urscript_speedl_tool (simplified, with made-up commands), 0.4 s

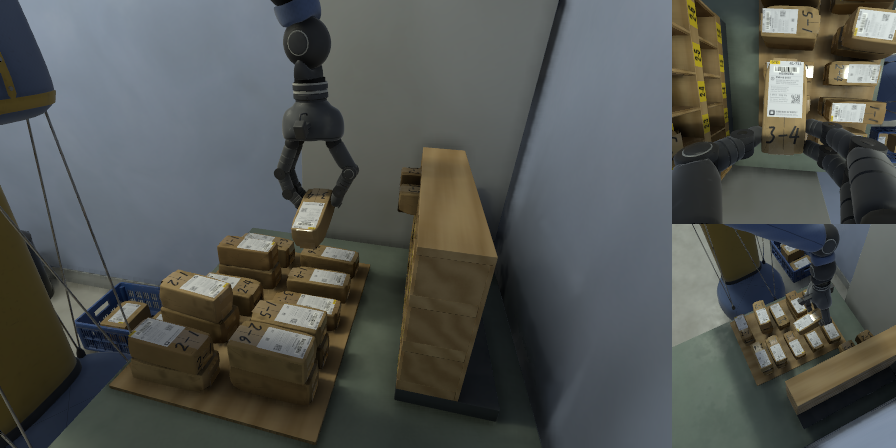R -28 277 639, 7 100 -4, -96 7 26, 48, tips 0 -37 176, 15 34 178, -15 35 178. Base. Camera 503, 1 47 88, 100 -2 0

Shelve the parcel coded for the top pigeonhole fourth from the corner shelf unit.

speedl(in_tool([0.034, -0.003, -0.017, 0.11, 0.00, -0.70]), a=5)
rq_move(198)
set_thumb([0.000, 0.000, 0.000])
set_index([0.000, 0.000, 0.000])
set_middle([0.000, 0.000, 0.000])
set_base([0.000, 0.000, 0.000])
